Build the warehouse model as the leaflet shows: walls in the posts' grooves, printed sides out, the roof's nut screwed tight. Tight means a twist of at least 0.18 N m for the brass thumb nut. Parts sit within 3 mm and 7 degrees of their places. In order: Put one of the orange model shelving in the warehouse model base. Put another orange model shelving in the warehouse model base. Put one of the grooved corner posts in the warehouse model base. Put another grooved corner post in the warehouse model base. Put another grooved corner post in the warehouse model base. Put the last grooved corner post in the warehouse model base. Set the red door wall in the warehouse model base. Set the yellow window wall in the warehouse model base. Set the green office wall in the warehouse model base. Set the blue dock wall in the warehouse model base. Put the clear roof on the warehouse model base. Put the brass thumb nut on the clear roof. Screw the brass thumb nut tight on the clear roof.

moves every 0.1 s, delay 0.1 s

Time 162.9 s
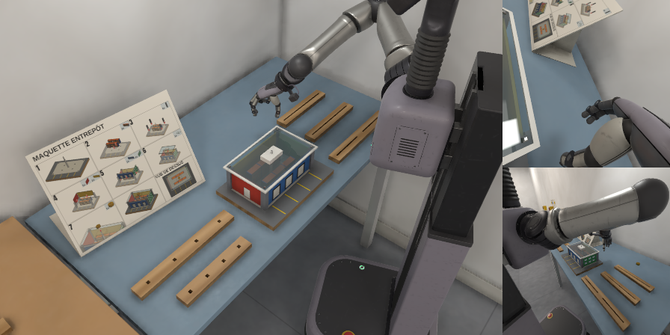C544 R513736564501600499402501520056t513505605i520574605m505574605r492534555e598663591

R497516562501479501500
R496515562501480501500
R495515562501480501500
R495517563501480501500
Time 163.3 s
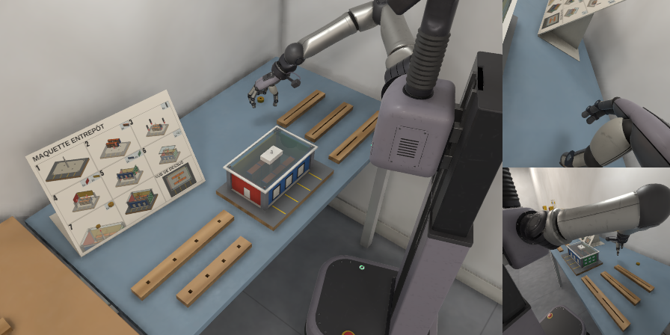C544 R512742585501600499400501496056t513505605i520574605m505574605r492534555e601665592

R496518563501479501500
R497517561501479501500
R496517553500481501500
R496517544500484501500
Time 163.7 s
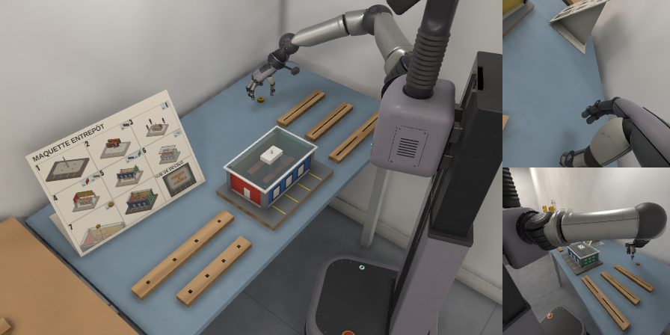C544 R511748606502600500404501474056t513505605i520574605m505574605r492534555e596675593

R497519529500489501500
R498518517
R500513507
hold
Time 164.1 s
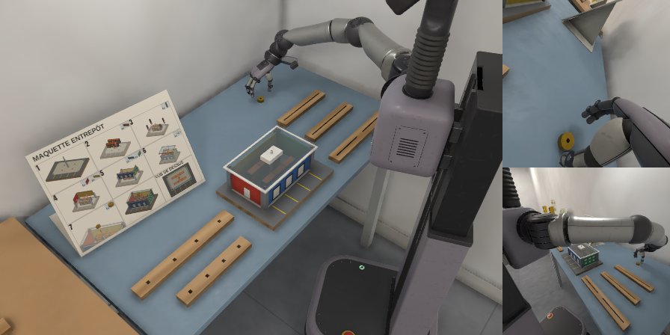C544 R509755618501600499409500460056t513505605i520574605m505574605r492534555e584683590

hold
hold
hold
Rt500499500i499502501m500497499
Rt500494500i497507501m499485493
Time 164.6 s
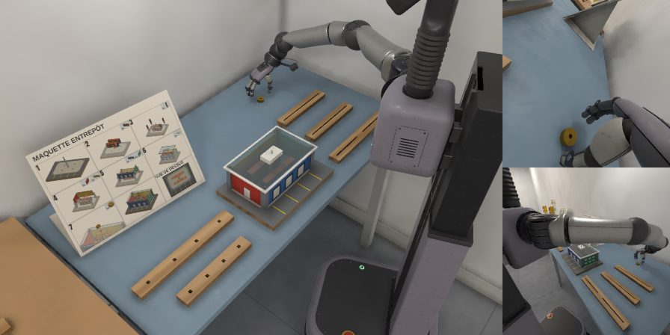C544 R509757619501600500409501459056t513505605i520574605m505573605r492534555e583684590

Rt500489500i495511500m499467476
Rt500487499i495512498m500469463
Rt500490498i496507498
Rm501495485
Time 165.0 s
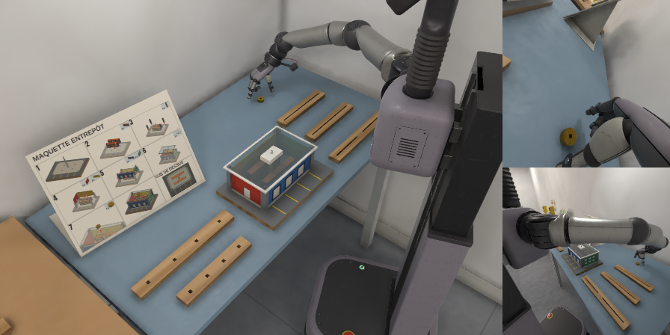C544 R509757619501600500409501459057t513493604i515587605m505539574r492534555e583684590

Rm500498494
Rm500500495
Rt500507501i500497501
R500500499t500516501i500489501
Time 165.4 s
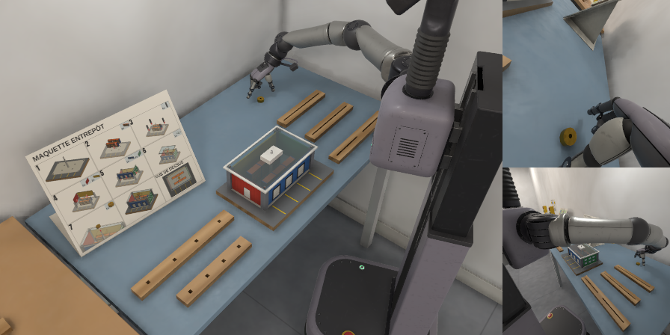C544 R509756619501600500409501459060t513490603i513588604m505537563r492534555e583684590

R500501499t500515501i500489501
R500506499t500512500i500488500
R501511498t500506500i500496500
R501514498t500504500i500495500
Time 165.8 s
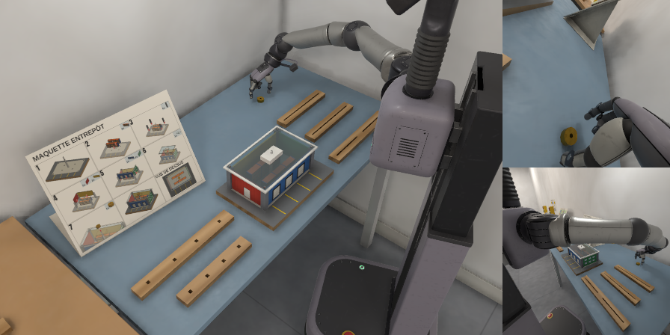C544 R509758619501600500409501459036t513507605i513574605m505537562r492534555e583685590

R501514498t500503500i500498500
R501509498t500512499i500489500m500500499r500500499
R501505498t500501500i500498500m500499500r500500501
Rt501511499i501487499m500500499r500500499
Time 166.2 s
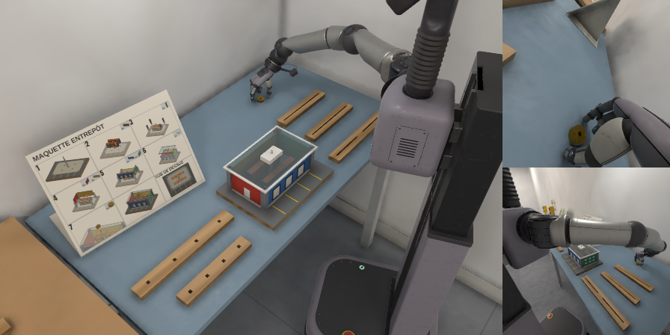C544 R510762619501600500409501459025t513515604i513567606m505537562r492534555e582687589

Rt500495500i500503500m500500501r500500501
Ri499504500
Ri498508500
Ri499505499
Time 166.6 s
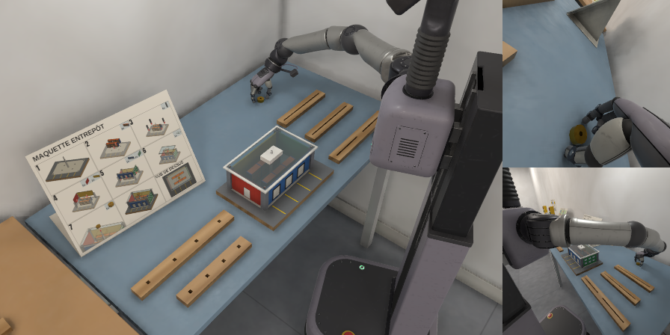C544 R510762619501600500409500459029t513511604i513569605m505537562r492534556e582687589

Rt500506500i500496500
Rt500506500
hold
Rt500504500i500495500
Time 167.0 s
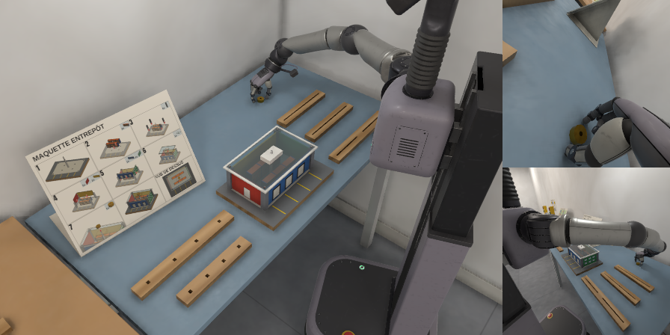C544 R510762619501600500409500459024t513515604i512566605m505537563r492534556e582687589

Ri500495500
Rt500503500i500495500
Rt500503500i500494500
Rt500504500i500494500
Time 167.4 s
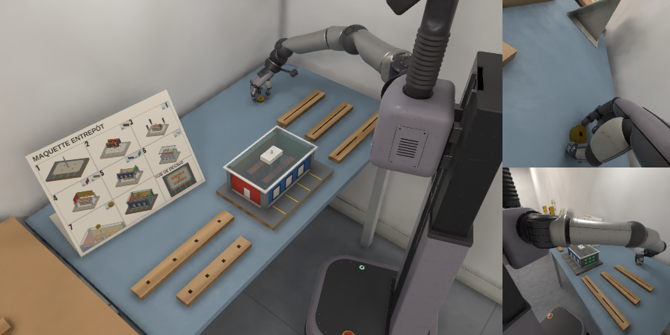C544 R510762619501600500409500459018t513519604i512562606m505537562r492534556e582687589

Ri500494500
Rt499504500i500494500
Rt500504500i501493500
Rt500502500i501495499
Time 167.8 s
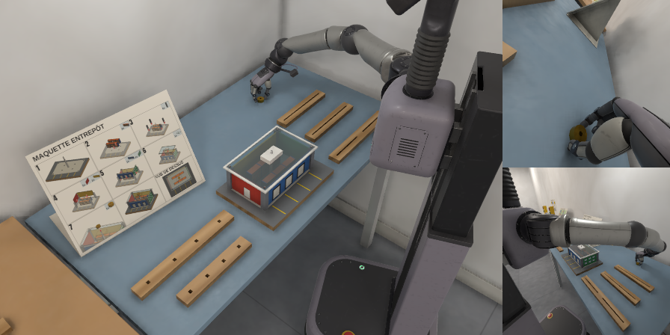C544 R510762619500600500409500459013t513522605i512557606m505537562r492534556e582687589

Rt501506498i502491497m500500498r500500498
Rt501508498i501490497m500500497
R500498499t501510497i501490497r500500497
R501494499m500500497
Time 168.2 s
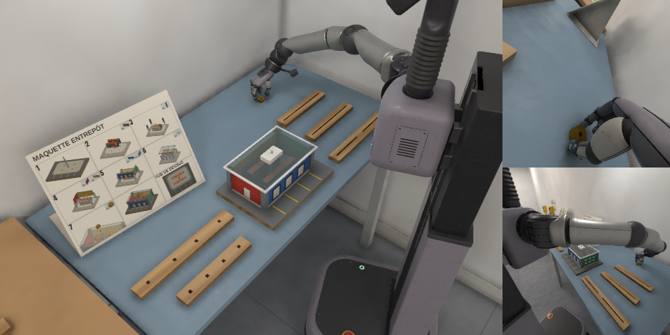C544 R510762619501600500409500459012t513522604i513555605m505537560r492534554e582687589

R500487499t501510498i501491498r500500498
R500478499m500500497r500500498
R500467498
R500457498m500500497r500500498
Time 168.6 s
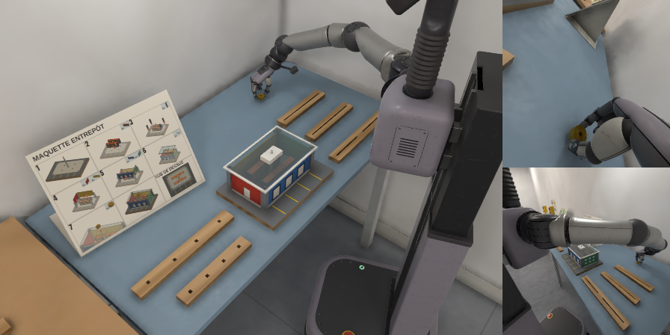C544 R510758619501600500409501459011t513522604i513555606m505537557r492534551e583685590

R499449498
R499446498m500500498r500501498
R500449499
R501455499m500501498r500501498
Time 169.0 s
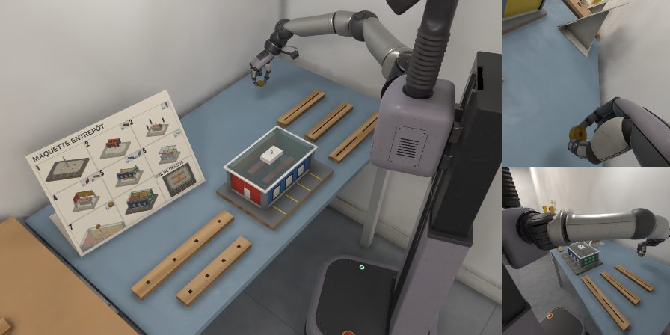C544 R509742619500600500409500459011t513522604i513555606m505537554r492534549e587677591

R501466499e509492501
R501479499e507496500
hold
Rr500501499
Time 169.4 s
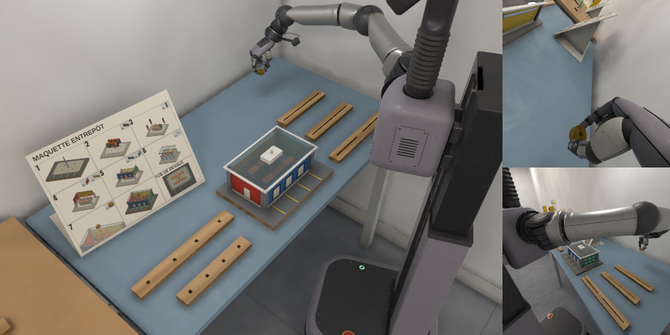C544 R510732619501600500409501459012t513522604i513555606m505538553r492535548e590673592

hold
hold
B498501503
B493506513
R500499498 B486512527
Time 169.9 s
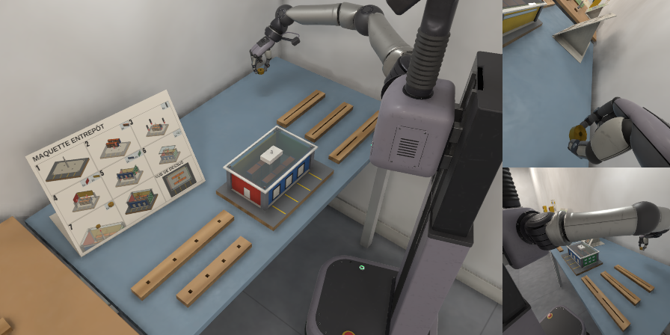C544 R509732618501600500409500459012t513522604i512555606m505538553r491536547e590673591

B478519542
B470524555
B464529565
B461531571
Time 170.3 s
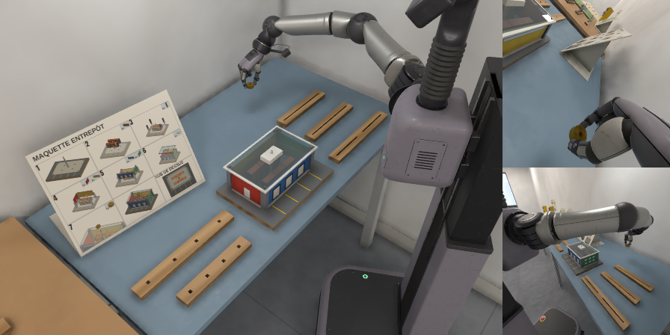C544 R499732592501600500415501447012t513522604i512555606m505538553r491536547e584673579

B459532574
B459531574
R501499500500500501500 B462530570
B466527562
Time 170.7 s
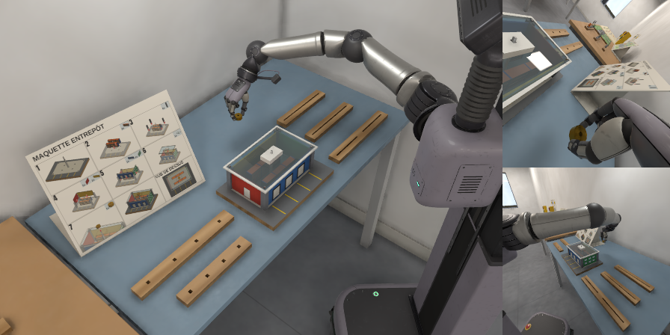C544 R491732549501600500428501430012t513522604i512555606m505538553r491536547e576673555

B472522552
B479517539
B488510524
B495504509
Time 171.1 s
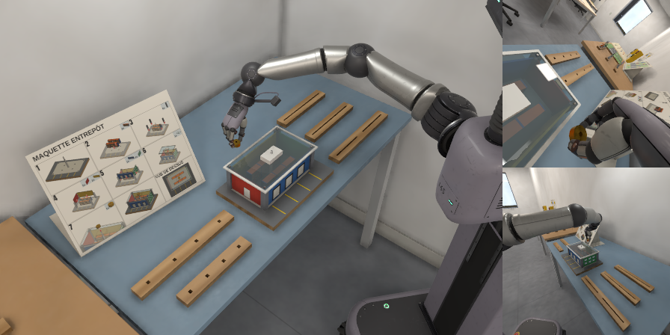C544 R490731520500600500439500421012t513522604i512555606m505538553r491536547e574673536

hold
hold
hold
hold
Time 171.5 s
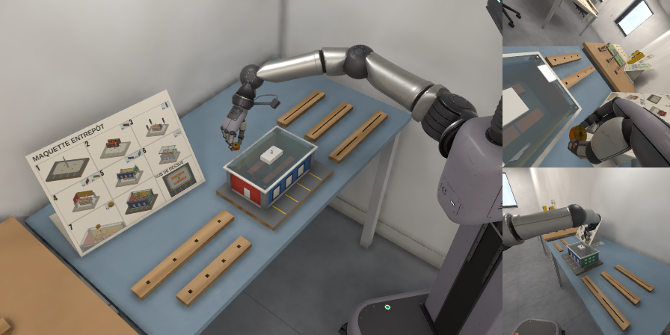C544 R490732519500600500439500421012t513522604i512555606m505538553r491536547e574673534

R505497498500494500500
R508497498500488500500
R512495498500480500500
R515494497500474500500
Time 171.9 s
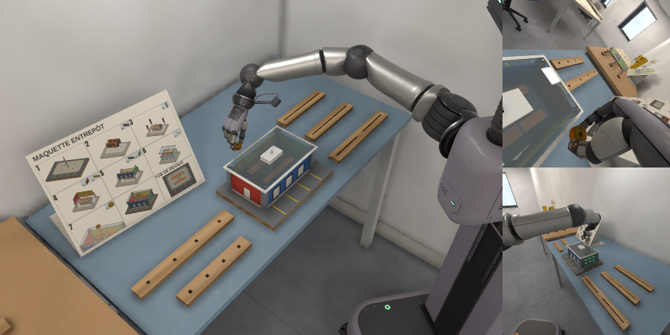C544 R491731519500600500446500416012t513522604i512555606m505538553r491536547e574673534

R518493497500470500500
R520494496500469500500
R520494496500469500500
R520494497500469500500
